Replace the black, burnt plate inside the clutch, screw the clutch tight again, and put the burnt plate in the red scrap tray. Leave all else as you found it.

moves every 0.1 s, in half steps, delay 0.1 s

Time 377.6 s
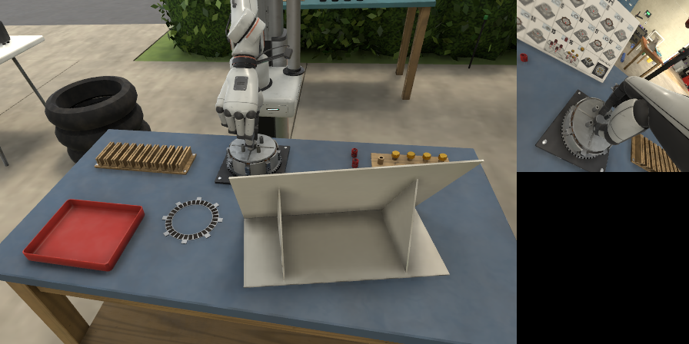C540 R488634452500600500480500402008t522546676i522587678m509564589r486561579l469560572e485515573

R500506500
R499498502
hold
hold
hold
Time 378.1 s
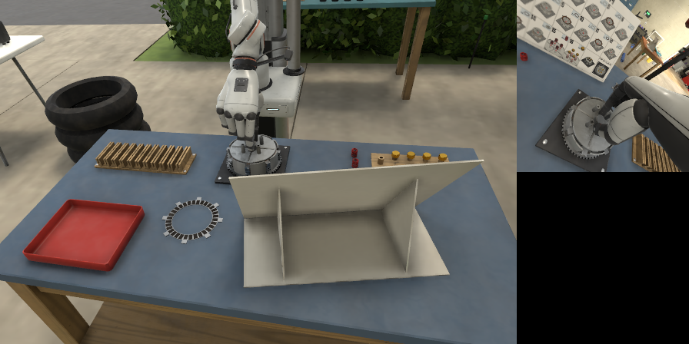C540 R488635452500600500481500402010t522545677i522587678m509564589r486561579l469560572e485515572

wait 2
Rt501516496i502484495
Rt501506499i501494499
Rt500499500i500501500
Ri500501500
Rt500499500i500501500
Rt500498500i500502500
Rt500496500i499504500m500499502r500499501l500499501
Rt500495500i499505500m500497505r500496504l501498505
Rt500497500m500496508r500497509l501496505
Rm500499509r500498508l501497508
Rl500500505
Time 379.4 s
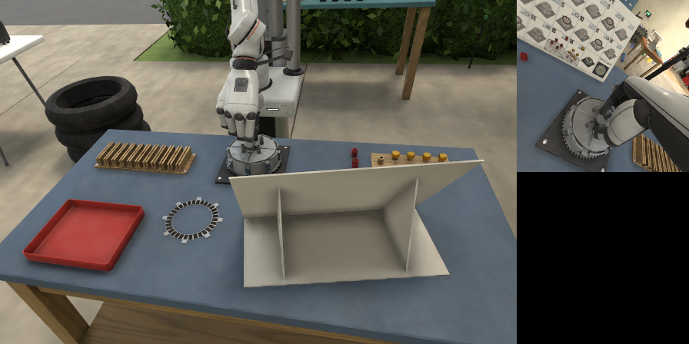C540 R488635452500600500480500402017t521539677i521594678m509561595r486558584l469557576e485515572

R498488499m500500503r500500503l500500504
R498474499m499500503r500500503l501500502
R499462502m499500503r500500503l501500502
R499456502m500500503r500500503l501500502
R499460502m500501503
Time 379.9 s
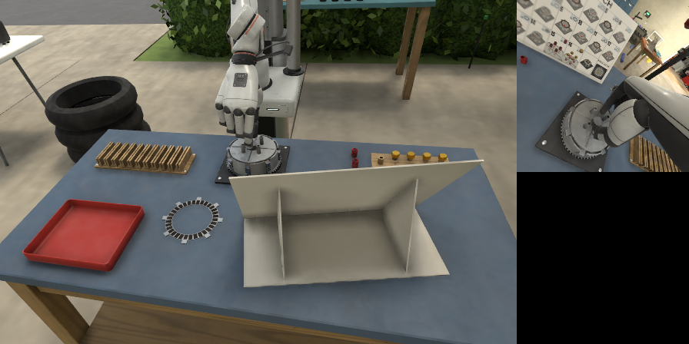C540 R488630451500600500480500402018t521539677i521595678m509561602r486557592l470556583e485515575

R499470502
R500482500
hold
hold
hold
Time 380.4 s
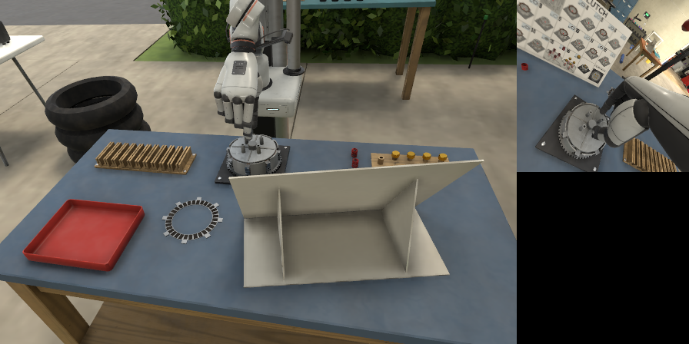C540 R488623452500600500480500402018t521539677i521595678m509561605r486557594l470556584e485516579

hold
Rt500495501i500506501m500500505
Rt500480503i500520503m498504527
Rt500462502i508540501m497533558
Rt501459499i508539499m497565563
Rt500467496i505529496m501579539
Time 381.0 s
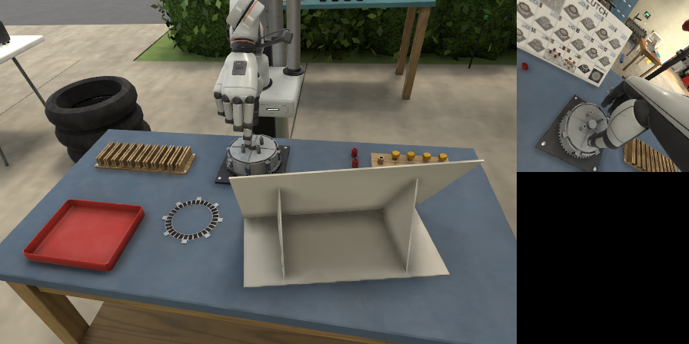C540 R488624452500600500481500402074t521509680i526628681m507580655r486557594l470556584e485515579

Ri506514497m503545511
Rm503524500
Rm501509499
hold
R507498498500502500500t500509501i500495501m500492499
